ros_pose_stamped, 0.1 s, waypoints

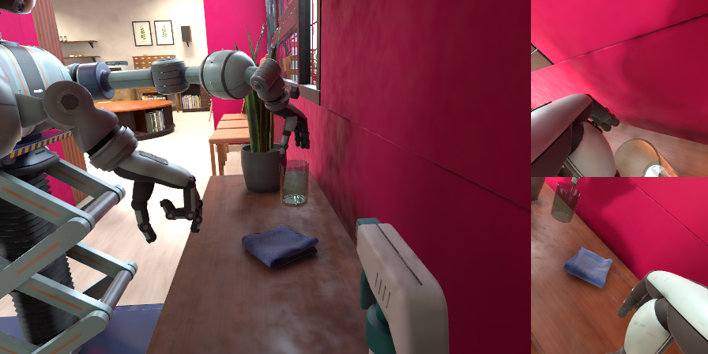R 488 -365 746, 0 0 -100, 94 33 1, 33, tips 15 14 125, 15 80 126, 6 43 74, -10 40 66. L 732 60 764, -1 1 -100, -65 -76 0, 96, tips 15 12 123, 21 -104 125, 4 -105 125, -12 -104 122. Camera 616 -838 974, 3 95 -31, 100 -5 -4
right_pose: {position: {x: 0.4877, y: -0.3649, z: 0.7464}, orientation: {x: 0.577, y: 0.817, z: 0.003, w: 0.001}}
right_gripper: {position: 0.0325}
right_thumb: {thumb_x: 0.0147, thumb_y: 0.0140, thumb_z: 0.1246}
right_index: {index_x: 0.0152, index_y: 0.0797, index_z: 0.1256}
right_middle: {middle_x: 0.0062, middle_y: 0.0434, middle_z: 0.0741}
right_ring: {ring_x: -0.0099, ring_y: 0.0400, ring_z: 0.0657}
left_pose: {position: {x: 0.7321, y: 0.0601, z: 0.7643}, orientation: {x: -0.938, y: 0.346, z: 0.006, w: 0.001}}
left_gripper: {position: 0.0960}
left_thumb: {thumb_x: 0.0147, thumb_y: 0.0121, thumb_z: 0.1228}
left_index: {index_x: 0.0207, index_y: -0.1037, index_z: 0.1249}
left_middle: {middle_x: 0.0039, middle_y: -0.1054, middle_z: 0.1255}
left_ring: {ring_x: -0.0122, ring_y: -0.1041, ring_z: 0.1222}

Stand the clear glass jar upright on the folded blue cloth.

right_pose: {position: {x: 0.4871, y: -0.3652, z: 0.7461}, orientation: {x: 0.577, y: 0.817, z: 0.003, w: 0.001}}
right_gripper: {position: 0.0331}
right_thumb: {thumb_x: 0.0147, thumb_y: 0.0135, thumb_z: 0.1249}
right_index: {index_x: 0.0145, index_y: 0.0802, index_z: 0.1254}
right_middle: {middle_x: 0.0062, middle_y: 0.0436, middle_z: 0.0748}
right_ring: {ring_x: -0.0102, ring_y: 0.0400, ring_z: 0.0654}
left_pose: {position: {x: 0.7322, y: 0.0606, z: 0.7647}, orientation: {x: -0.938, y: 0.346, z: 0.006, w: 0.001}}
left_thumb: {thumb_x: 0.0148, thumb_y: 0.0118, thumb_z: 0.1228}
left_index: {index_x: 0.0209, index_y: -0.1057, index_z: 0.1243}
left_middle: {middle_x: 0.0038, middle_y: -0.1056, middle_z: 0.1254}
left_ring: {ring_x: -0.0121, ring_y: -0.1072, ring_z: 0.1212}
